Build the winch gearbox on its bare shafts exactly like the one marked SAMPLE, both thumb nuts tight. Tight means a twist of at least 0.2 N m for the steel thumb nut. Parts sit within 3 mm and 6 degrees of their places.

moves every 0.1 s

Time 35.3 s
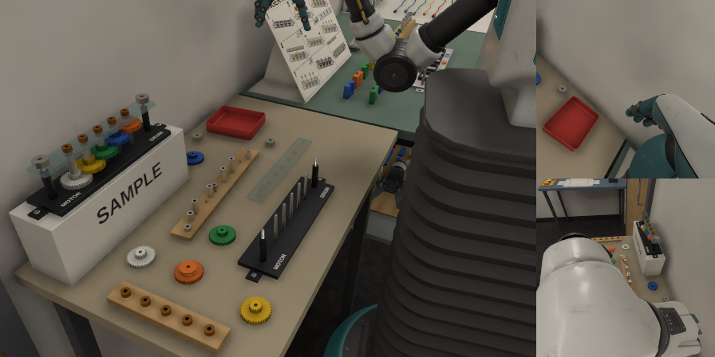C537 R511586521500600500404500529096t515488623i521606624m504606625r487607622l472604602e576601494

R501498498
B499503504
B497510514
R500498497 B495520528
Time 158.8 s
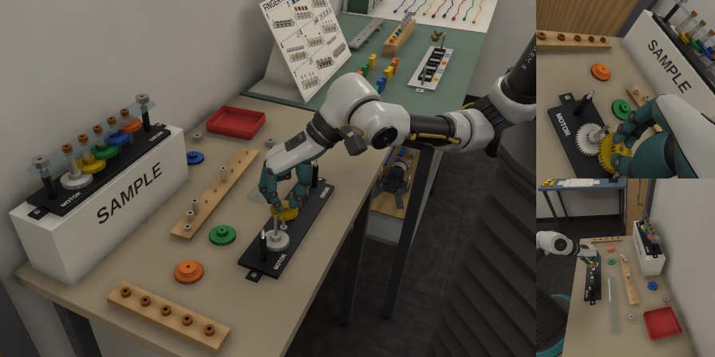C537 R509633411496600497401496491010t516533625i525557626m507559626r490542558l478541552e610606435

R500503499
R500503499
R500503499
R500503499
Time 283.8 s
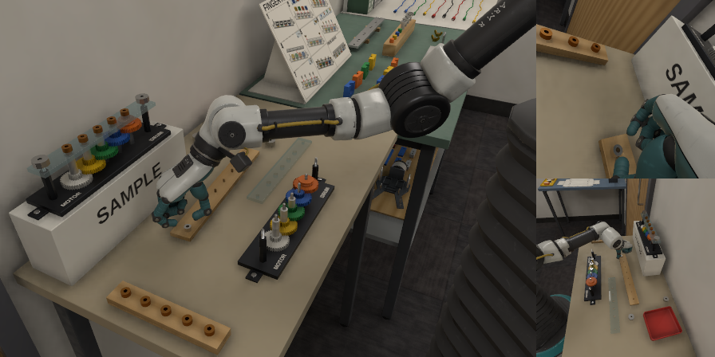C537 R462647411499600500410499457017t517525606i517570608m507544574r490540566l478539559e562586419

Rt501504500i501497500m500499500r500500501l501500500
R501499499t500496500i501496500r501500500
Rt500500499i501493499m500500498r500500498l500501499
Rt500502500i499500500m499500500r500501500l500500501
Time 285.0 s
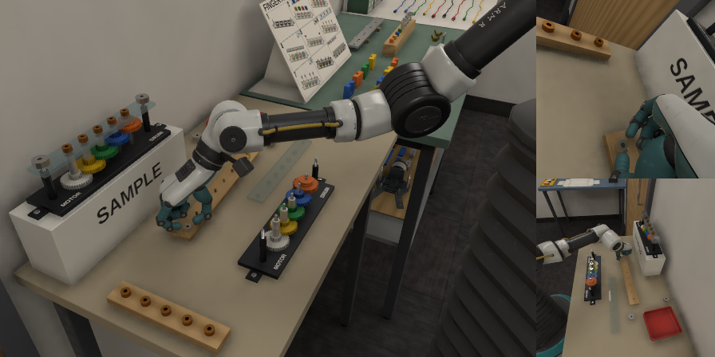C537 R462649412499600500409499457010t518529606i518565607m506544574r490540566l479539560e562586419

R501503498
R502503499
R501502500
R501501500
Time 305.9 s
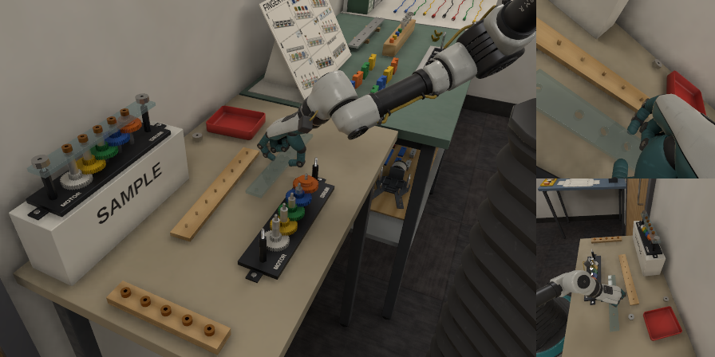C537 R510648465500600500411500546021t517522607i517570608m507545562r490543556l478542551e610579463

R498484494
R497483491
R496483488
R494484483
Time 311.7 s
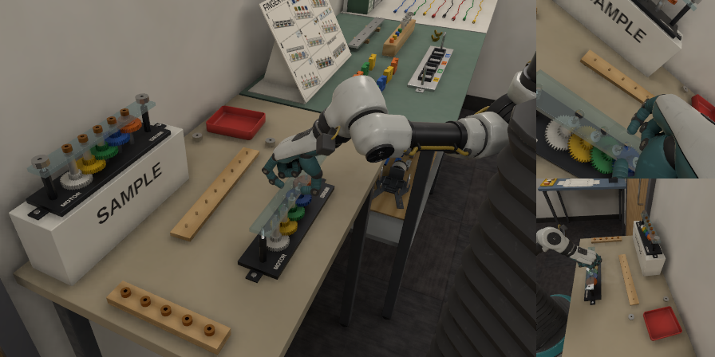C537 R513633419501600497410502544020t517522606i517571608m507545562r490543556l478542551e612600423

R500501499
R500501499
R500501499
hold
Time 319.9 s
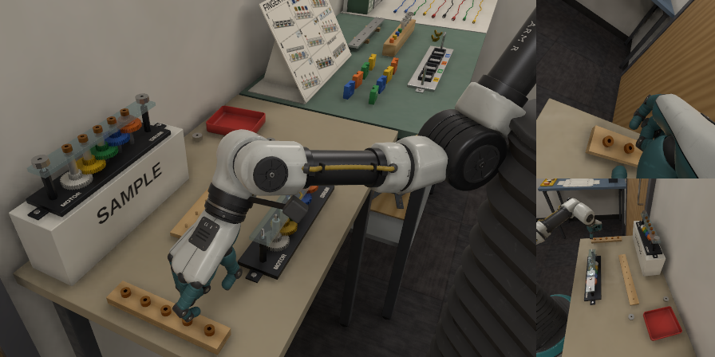C537 R480637357501600500435501424031t516515607i516579608m507544574r490541566l479539560e571590388

R497510491
R498511492
R499510494
R500509496
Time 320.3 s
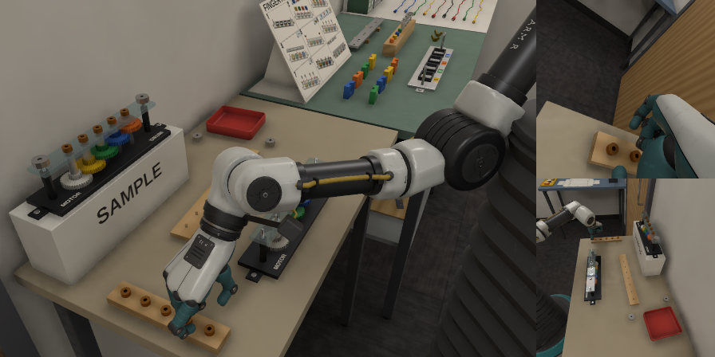C537 R479642354501600500435501424031t516515607i516579608m507544574r490541566l479539560e570589386

R501508498
R501506499
R502505500
R501503499
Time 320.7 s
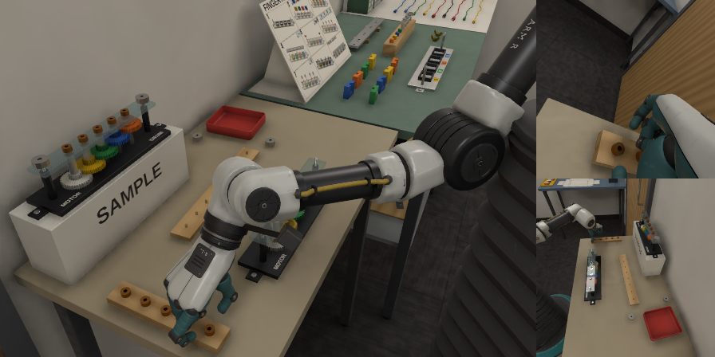C537 R479646353501600500435501424031t516515607i516579608m507544574r490541566l479539560e569588386

hold
hold
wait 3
R502498500
R503498500
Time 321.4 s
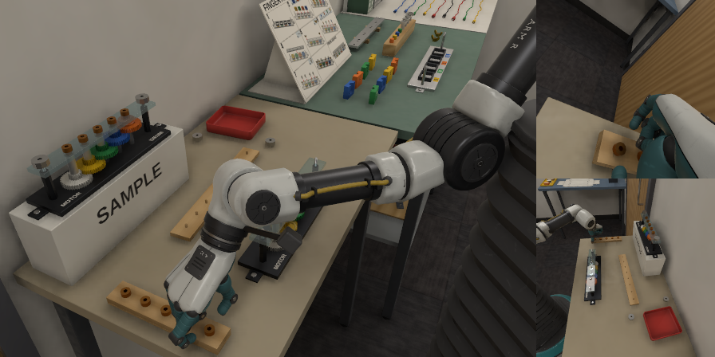C537 R479646353501600500435501424031t516515607i516579608m507544574r490541566l479539560e569588386

hold
hold
hold
R500499500500500501500t501511499i501489500
R500500500t500503500i500497500
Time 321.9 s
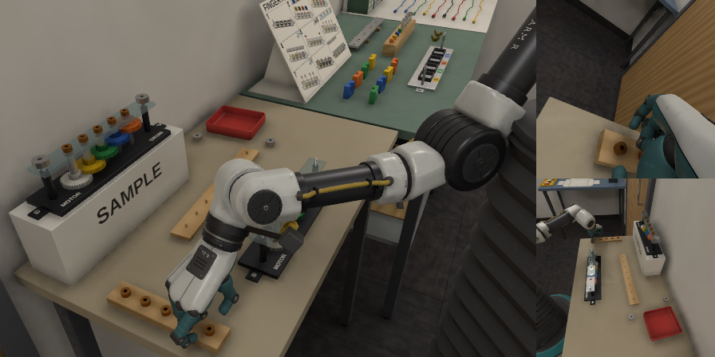C537 R479646353500600500435500424028t516517607i516577608m507544574r490541566l479539560e570589386

R500501500i500497500
R500501500500501501500t500501500i500496500
R500502500
R501503499t501504499
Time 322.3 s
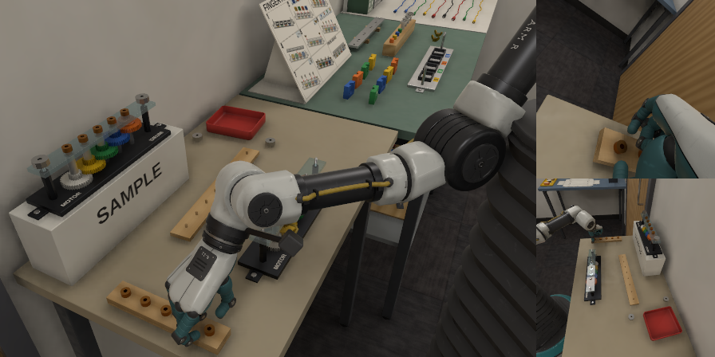C537 R478647353499600500435500424020t516521607i517570608m507544574r490541566l479539560e570589386

R501502498t501503500i500499500
R501501499t501503499i501497499r500500499l500500499
R501501499t500503500i500499500r500499500l501500500
Rt500501499i501497499
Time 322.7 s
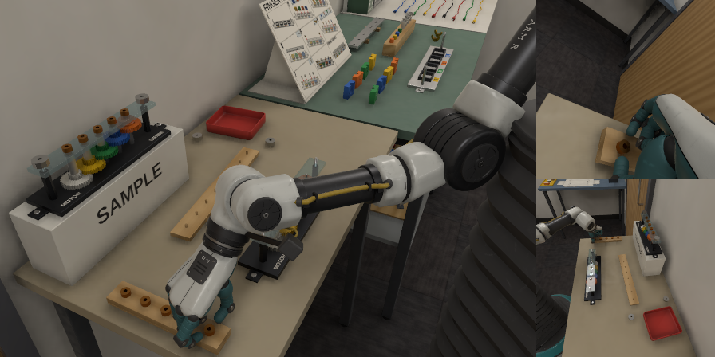C537 R478649353499600500435500424015t517525606i518567607m507544574r490540565l479539559e570589386

R501500499t500501500i500501500r500500501
hold
R502500499
R502500500
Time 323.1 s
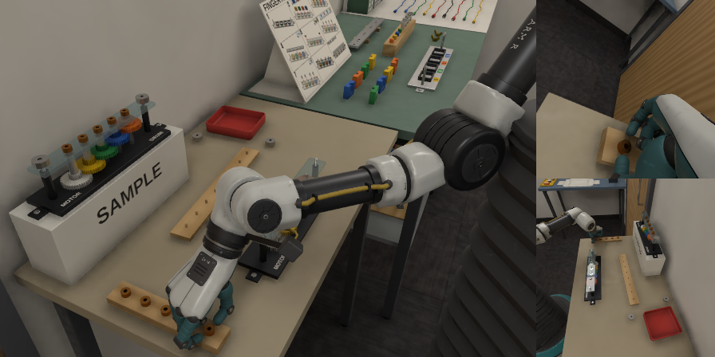C537 R478649353499600500435500424014t517526606i518568607m507544574r490540566l479539560e570589386

R502501500
hold
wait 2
Rt500505500i500496501
hold
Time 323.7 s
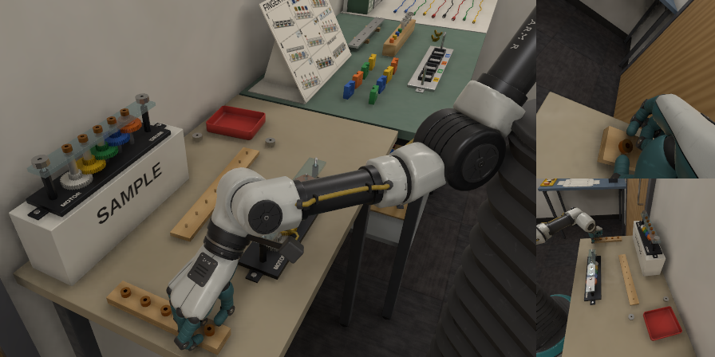C537 R479650353499600500435499424014t517526606i518568607m507544574r490540566l479539560e570589386

hold
Ri500495500
hold
Rt500497500i500495500
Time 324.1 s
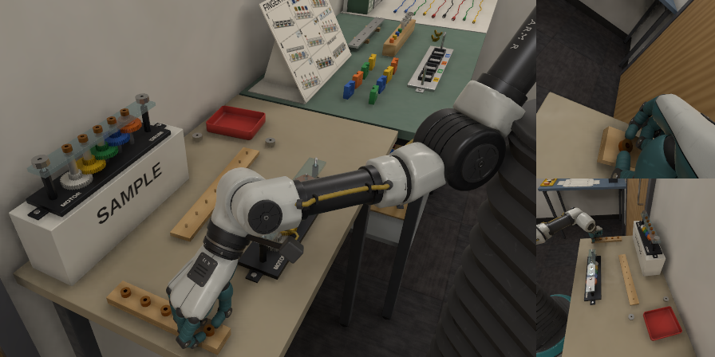C537 R479650353499600500435499424006t517531606i518562607m507544574r490540566l479539560e570589386

Rt500496500i500496500
R501500500i500496500
R501501500i500496500
Ri500498500
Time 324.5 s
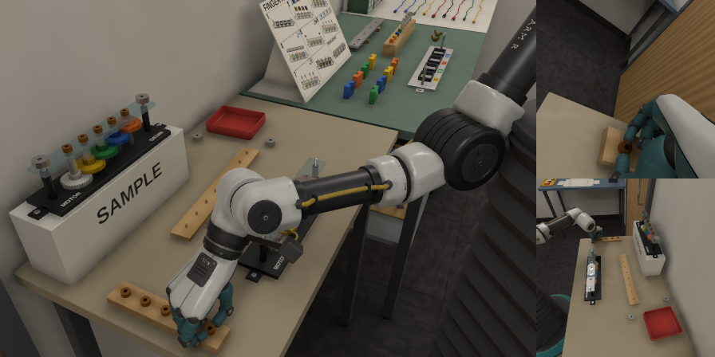C537 R478650353499600500435499424008t517528606i518558607m507544574r490540566l479539560e569589386

R502502500t500502500r500500499l500500499
Rt501505499i501498499m500500497r500500497l500500498
R502503500l500500497
Rt501504499i501496499m500500497r500500497
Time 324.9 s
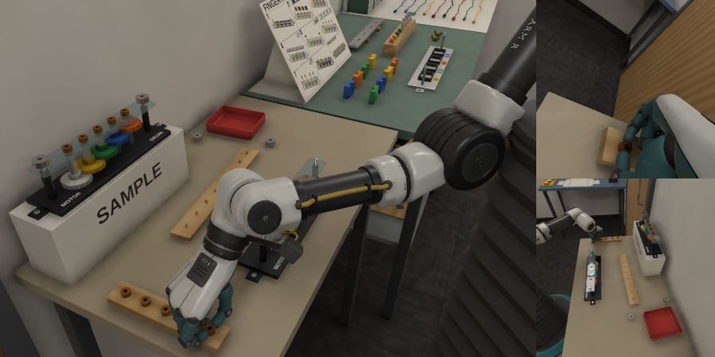C537 R478650353499600500435499424004t518531606i519557607m507544572r490540564l479539558e569588386

Rt500503499m500500497r500500497l501500497
Rm500500497r500500497
Rm500500497r500500497l501501498
Rm500500497r500500497l500500498
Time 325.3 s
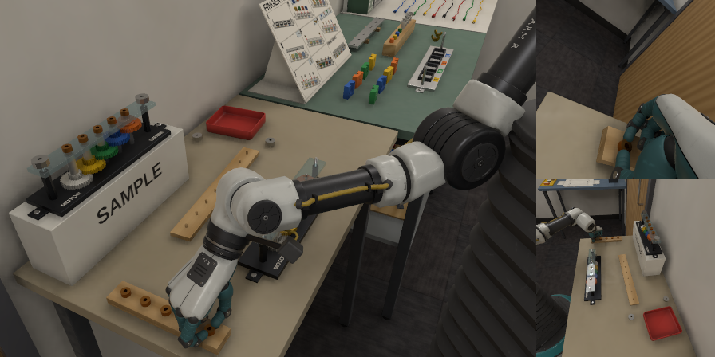C537 R478650353499600500435499424003t518532606i519558607m507544568r490540560l480540555e569588386

hold
Rm500500497r500501497l500500498
hold
R502502499
R503501499m500501498r499501499l500501499
R503499499
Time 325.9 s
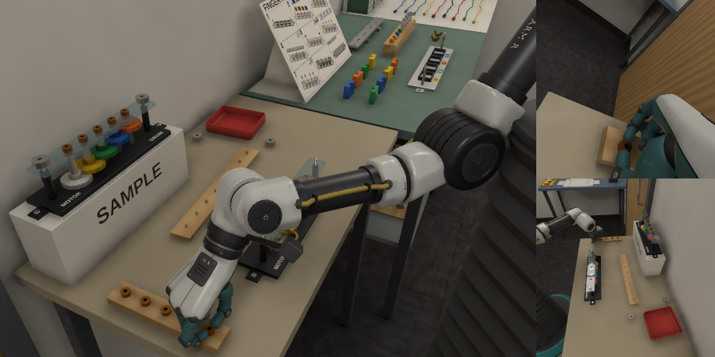C537 R478650353499600500435499424003t518532606i519558607m507544564r490541557l479540552e569589386

R502498499
R502495499r500501499l500501499
R502493499
R501490499i501494497r500501499
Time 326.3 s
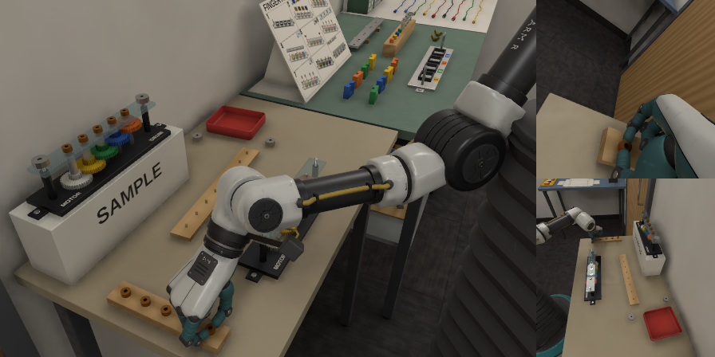C537 R479649353500600500435500424004t518532606i519558608m507545563r490542556l478541551e570589386

R501490499
R500489499
R501489499
R500488499
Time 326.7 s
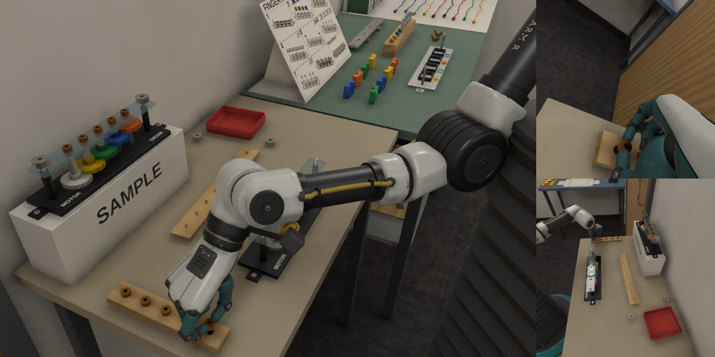C537 R479645353499600500435500424004t518532606i519558608m507545563r490542556l478541551e570589386

R501490499
R501492499
hold
hold
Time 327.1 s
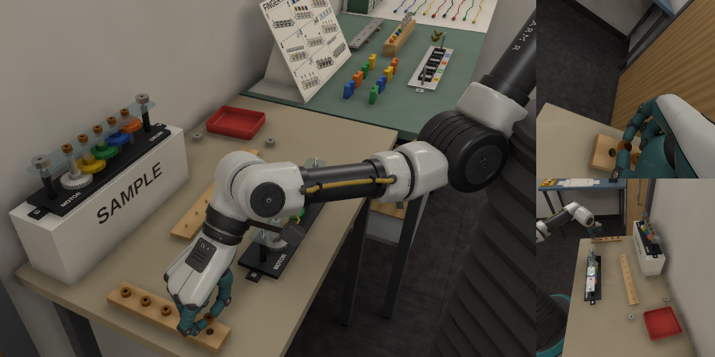C537 R479643353499600500435500424004t518532606i519558608m507545563r490542556l478541551e571589386

hold
R501496500
R501492500
R500487500
R500481499
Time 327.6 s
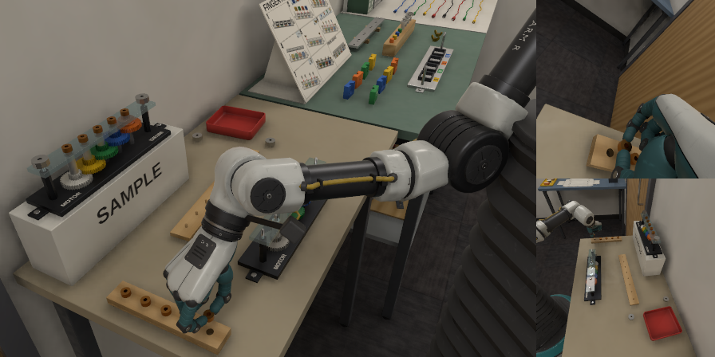C537 R479640353499600500435500424004t518532606i519558608m507545563r490542556l478541551e571589386

R502475501
R504472505
R509475514500502500500
R513479524500505499500
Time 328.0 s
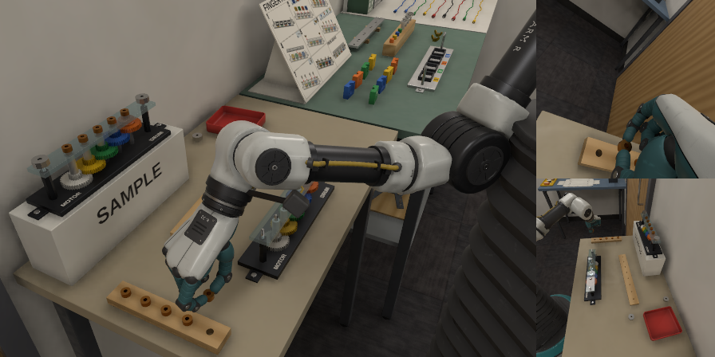C537 R480630356499600500434499425004t518532606i519558608m507545563r490542556l478541551e572590387

R517487532501507499500
R519493537500509500500
R521499540500509500500
R523500543500510500500
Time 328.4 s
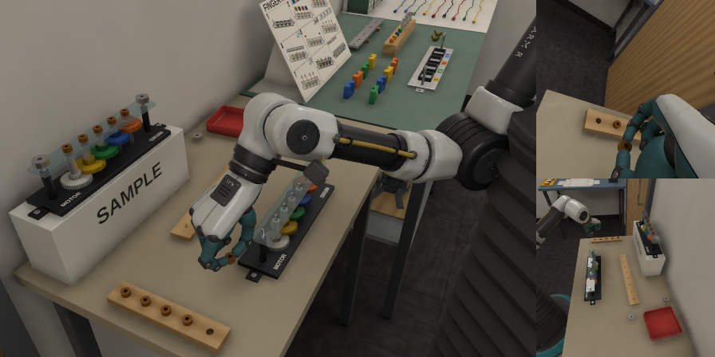C537 R487627371499600500425499433004t518532606i519558608m507545563r490542556l478541551e581596397

R523499544500510499500
R524497546500511499500
R523497546500511500500
R524498546501511500500
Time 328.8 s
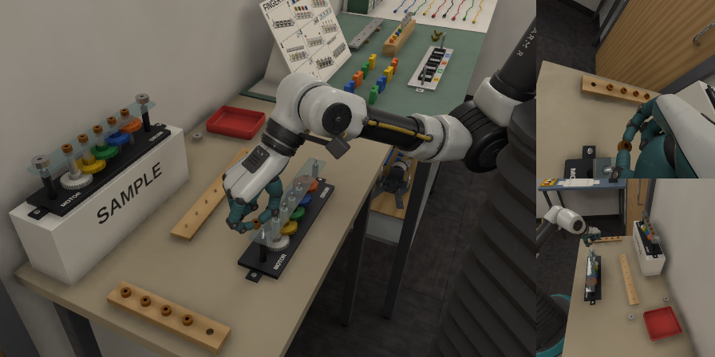C537 R497627390499600500416500446004t518532606i519558608m507545563r490542556l478541551e592599415

R524499546501511500500
R523499545500511500500t499501499r500501500
R523499543500510499500
R522499541500510499500
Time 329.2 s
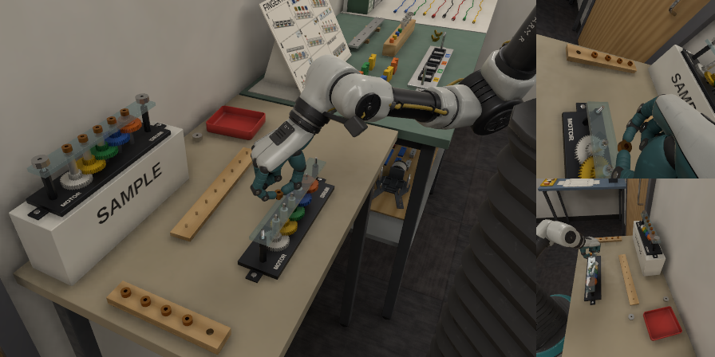C537 R505627407499600500409500458004t517532606i519558608m507545563r490543556l478541551e604594440

R521499540500510500500
R520499539500509500500
R518499537500509500500
R516500534500508500500
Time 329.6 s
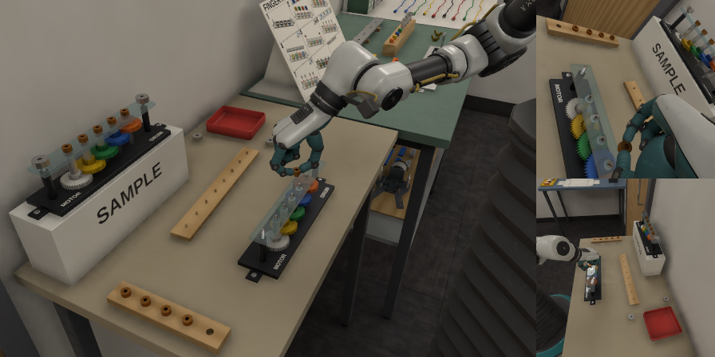C537 R514627424500600500404500471004t517532606i519557608m507545563r490543556l478541551e611576467

R513500529501505500500
R511501524
R507507513
R503513504
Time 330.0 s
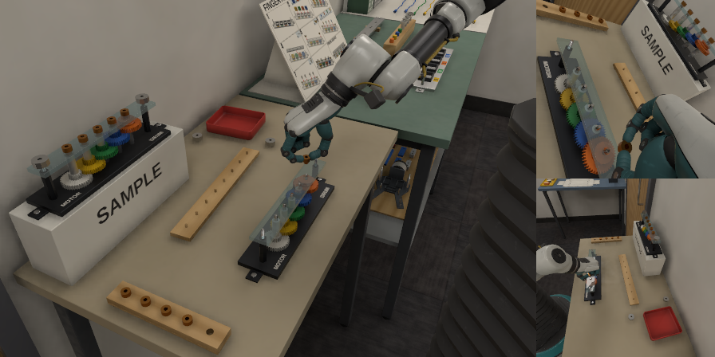C537 R520628436500600501403500476004t517532606i519557608m507545563r490543556l478541551e609554482

R500512499
R499507498500500500500
R499503498
hold
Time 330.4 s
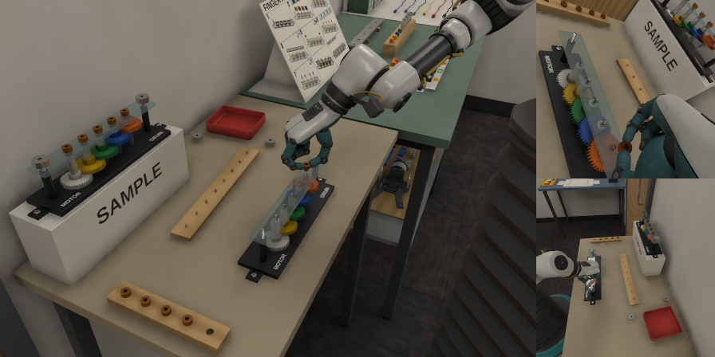C537 R520632436500600501403500476004t517532606i519557608m507545563r490543556l478541551e613562477

hold
Rt501501499i500494496
hold
hold
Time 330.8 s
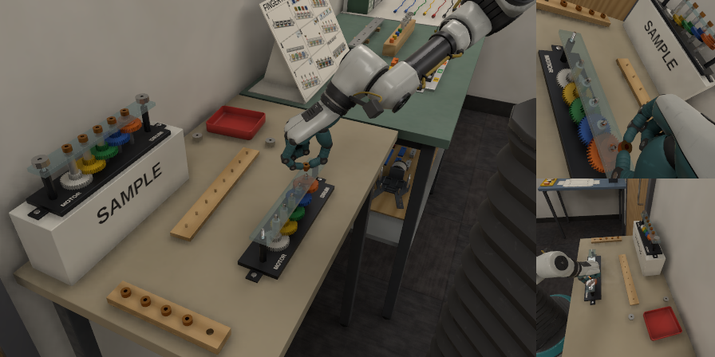C537 R520632436500600501403500476004t518532607i518557607m507545563r490543556l478541551e613563477

R500499498
R499499498
R498499498
hold
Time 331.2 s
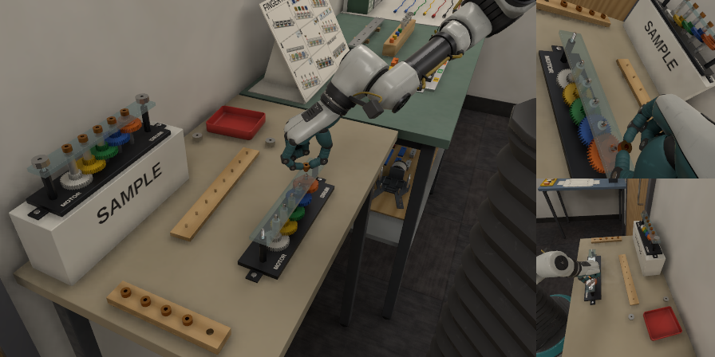C537 R520632436500600501403500476004t518532607i518557607m507545563r490543556l478541551e613563477

hold
hold
R500499497
R500499496
R499500495
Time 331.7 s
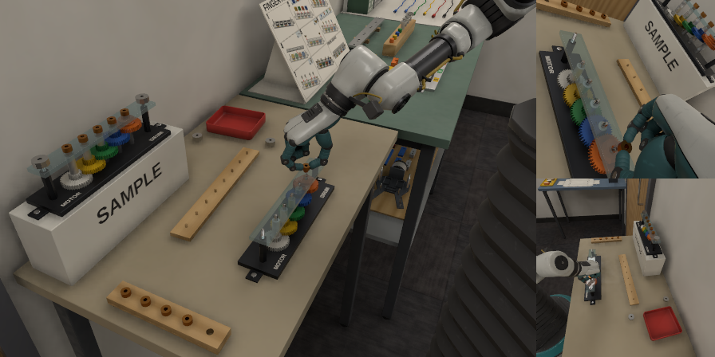C537 R520632435500600501403500477004t518532607i518557607m507545563r490543556l478541551e613564476

R499501496
hold
hold
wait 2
R500499499
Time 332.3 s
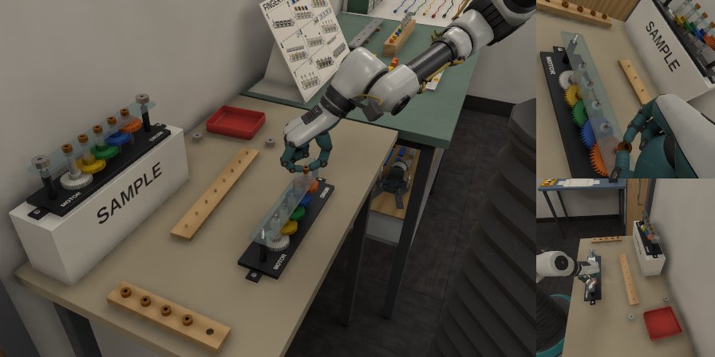C537 R520633435500600501403500477004t518532607i518557607m507545563r490543556l478541551e614567474

R500500499
R500501499
R500502499
R500502499
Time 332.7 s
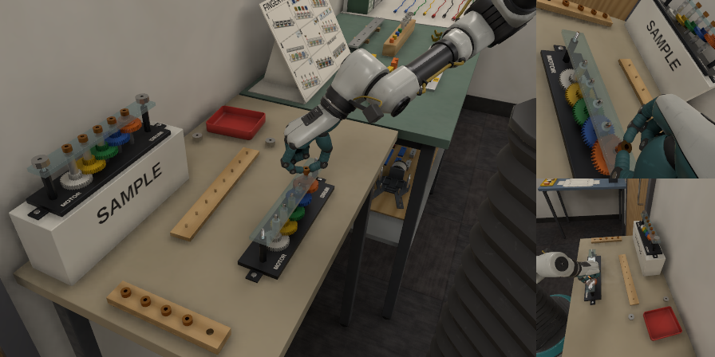C537 R520634435500600501403500476004t518531607i519557607m507545563r490543556l478541551e614567474

R499502499
R499502499
R499502498
R499503499t498502499i501495498
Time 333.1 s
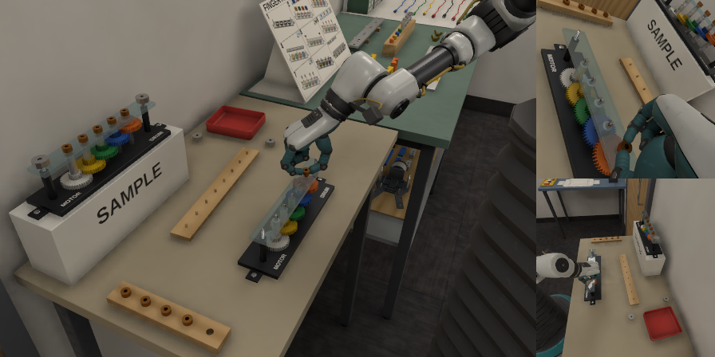C537 R520635434500600501403500476004t518532606i519557607m507545563r490543556l478541551e615569472

R499503499
R499499499
hold
hold
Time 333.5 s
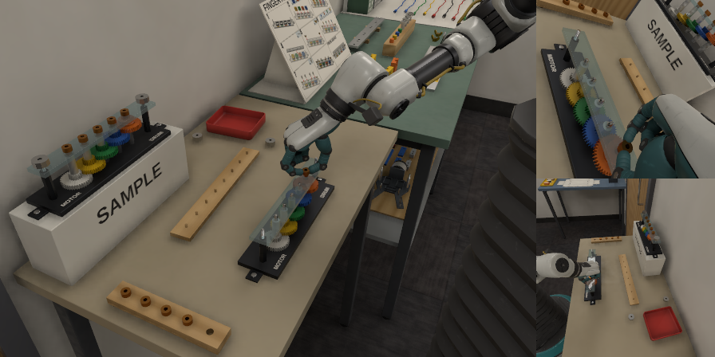C537 R520635434500600501403500477004t517532607i519557607m507545563r490543556l478541551e615569472

hold
hold
hold
hold
